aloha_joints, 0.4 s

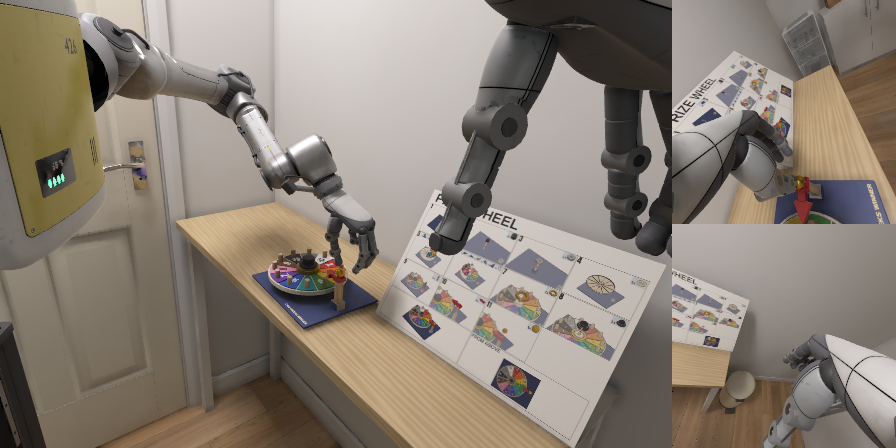R joints 46 83 -12 118 -101 91 -138, 514 -333 438, 0 0 -100, 100 0 0, 104, tips 9 -10 133, 25 112 135, 7 113 135, -11 113 131. L joints 46 72 -78 130 30 -43 53, 524 214 127, 0 0 -100, -80 60 0, 28, tips 15 -29 134, 25 -73 136, 7 -72 135, -11 -43 70. Torso joints 823. Base. Camera 359 -524 519, 17 91 -38, 99 -16 5
[0.801, 1.257, -1.355, 2.267, 0.526, -0.758, 0.925, 0.27, 0.015, -0.029, 0.134, 0.025, -0.073, 0.136, 0.007, -0.072, 0.135, -0.011, -0.043, 0.070, 0.795, 1.449, -0.209, 2.062, -1.769, 1.582, -2.407, 1.00, 0.009, -0.010, 0.133, 0.025, 0.112, 0.135, 0.007, 0.113, 0.135, -0.011, 0.113, 0.131, 0.823, 0.000, 0.000, 0.000]

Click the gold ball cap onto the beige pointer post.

[0.800, 1.244, -1.355, 2.256, 0.524, -0.759, 0.923, 0.26, 0.015, -0.029, 0.134, 0.025, -0.073, 0.136, 0.007, -0.072, 0.135, -0.011, -0.043, 0.071, 0.794, 1.449, -0.209, 2.062, -1.769, 1.581, -2.407, 1.00, 0.009, -0.010, 0.133, 0.025, 0.112, 0.135, 0.007, 0.113, 0.135, -0.011, 0.113, 0.131, 0.823, 0.000, 0.000, 0.000]
